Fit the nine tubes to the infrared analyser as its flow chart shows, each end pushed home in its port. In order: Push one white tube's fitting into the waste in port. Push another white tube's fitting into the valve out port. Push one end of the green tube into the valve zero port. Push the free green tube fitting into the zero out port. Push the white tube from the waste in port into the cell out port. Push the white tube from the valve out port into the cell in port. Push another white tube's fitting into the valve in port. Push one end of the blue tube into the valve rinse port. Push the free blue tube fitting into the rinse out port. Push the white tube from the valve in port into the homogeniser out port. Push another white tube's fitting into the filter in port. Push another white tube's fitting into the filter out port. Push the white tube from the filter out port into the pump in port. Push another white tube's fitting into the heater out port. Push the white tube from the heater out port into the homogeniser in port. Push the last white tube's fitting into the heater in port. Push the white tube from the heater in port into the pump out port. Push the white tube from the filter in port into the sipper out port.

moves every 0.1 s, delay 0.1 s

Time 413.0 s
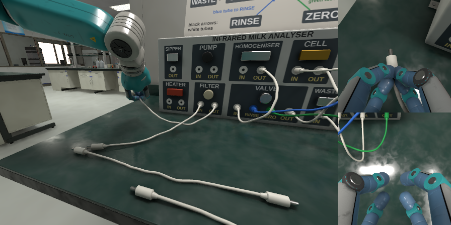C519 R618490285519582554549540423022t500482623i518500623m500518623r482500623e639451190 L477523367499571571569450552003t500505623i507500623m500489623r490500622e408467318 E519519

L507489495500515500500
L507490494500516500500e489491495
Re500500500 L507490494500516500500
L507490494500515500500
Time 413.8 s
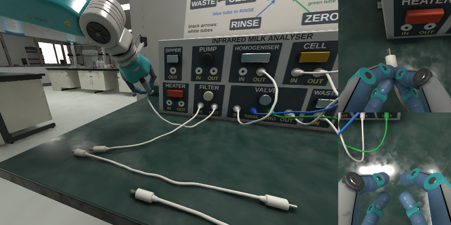C519 R618491285519582555549540423022t500482623i518500623m500518623r482500623e639452190 L485517363531571564585449514003t500505623i507500623m500489623r490500622e399463314 E519519

L508494496500516500500
L509488497501515499500
L508492495500515500500
L509491496500516500500i491500495m500508496r507500496
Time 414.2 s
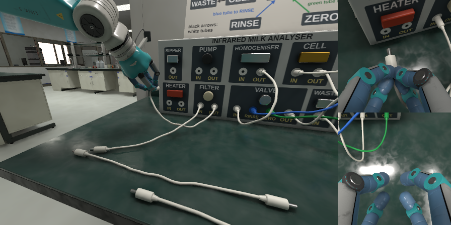C519 R618491285519582554549540423022t500482623i518500623m500518623r482500623e639452190 L489514361544571556586450496003t500505623i507500623m500489623r490500622e397461313 E519519

L508492496499516500500t500493496i489500494m500509495r509500495
L508492497500515500500t500492495i488500493m500510494r510500494
L508492497500514500500t500491495i487500492m500512494r511500494
L507493497500512500500t500490494i485500491m500513493r512500493
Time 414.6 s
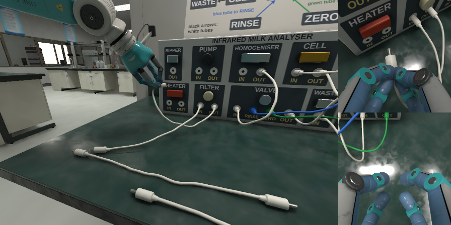C519 R618491285519582554549540423022t500482623i518500623m500518623r482500623e639452190 L493512359555571544583450476002t500505623i507500623m500490622r490500622e396459312 E519519

L506495497500509500500t500489494i484500490m500514492r513500492
L504496498500507500500t500489493i483500489m500515491r515500491
Lt500488493i482500488m500516490r516500490
Lt500487492i481500487m500517489r517500489
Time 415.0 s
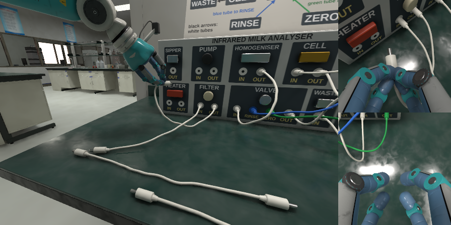C519 R618491285519582554549540423022t500482623i518500623m500518623r482500623e639452190 L495510358560571536580450466001t500504623i507500623m500490622r491500622e397458312 E519519

Lt500487491i480500486m500518488r518500488
Lt500486490i479500485m500520487r519500487
Lt500485490i478500484m500521486r520500486
Lt500485490i477500483m500522485r521500485
